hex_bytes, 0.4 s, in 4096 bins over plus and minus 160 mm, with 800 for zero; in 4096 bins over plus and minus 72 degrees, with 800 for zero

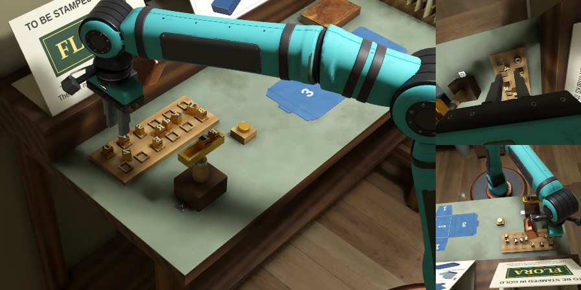R -163 951 1036, 0 100 -1, -72 1 69, 25. Base. Camera 1059, 2 69 72, 100 -3 0

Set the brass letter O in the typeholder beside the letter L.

8498B897C800800800C65800800800
